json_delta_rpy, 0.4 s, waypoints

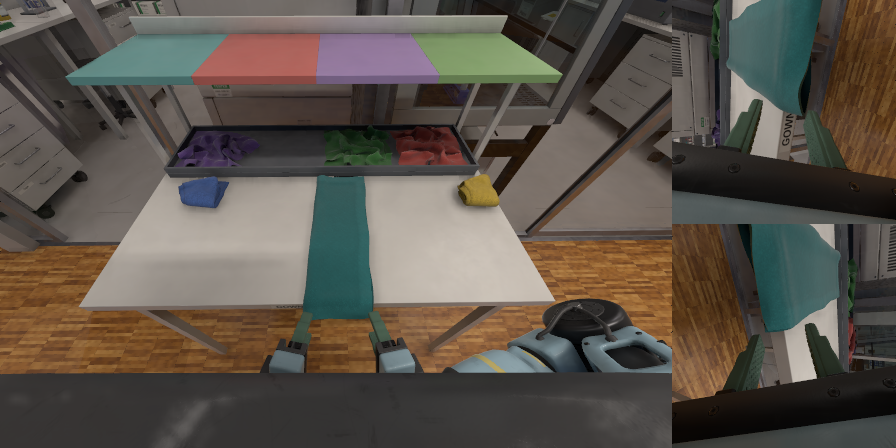R 310 -78 834, 88 17 -44, 44 7 90, 45. L 308 60 834, 88 -16 -45, -44 8 -89, 46. Base. Head 0 52. Camera 175 0 1337, 62 0 -78, 0 -100 0

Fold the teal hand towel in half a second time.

{"right": {"position": {"x": 1.2, "y": 4.1, "z": -35.9}, "rotation": {"roll": 0.5, "pitch": -4.0, "yaw": 1.3}}, "left": {"position": {"x": 3.0, "y": -0.5, "z": -37.2}, "rotation": {"roll": -0.8, "pitch": -4.1, "yaw": -1.1}}, "head": {"pan": 0.0, "tilt": -0.1}}
